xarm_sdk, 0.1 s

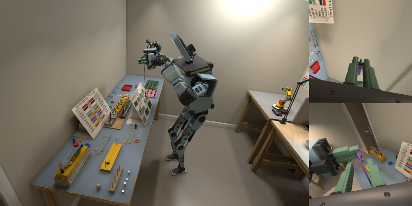R 483 40 629, 64 72 -26, 69 -69 -21, 30. L 529 109 615, 71 -67 -22, 16 -15 98, 11. Base. Camera 758 1384 995, -24 -83 -49, -97 24 8
right.set_servo_cartesian([482.6, 40.4, 628.7, -141.9, -70.5, 8.7])
right.set_gripper_position(232)
left.set_servo_cartesian([529.0, 108.7, 615.5, 102.8, 0.2, 46.9])
left.set_gripper_position(85)
base.move(0.0, 0.0, 0.0)

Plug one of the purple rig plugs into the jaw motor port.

right.set_servo_cartesian([483.5, 42.3, 632.8, -140.6, -71.2, 7.6])
left.set_servo_cartesian([529.3, 104.1, 619.6, 101.5, -0.2, 45.8])
left.set_gripper_position(0)
base.move(0.2, 0.1, 0.0)
